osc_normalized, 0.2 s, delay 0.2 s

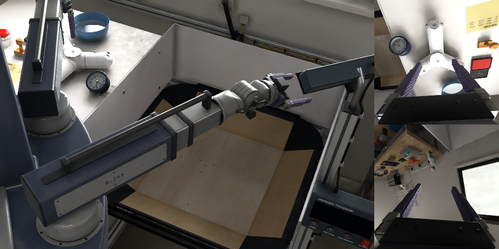R 749 49 755, 90 28 -34, -19 94 28, 80. L 181 783 598, 0 0 -100, -67 74 0, 80. Camera 40 -832 1627, 28 67 -69, 94 -35 4

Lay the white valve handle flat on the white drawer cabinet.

done
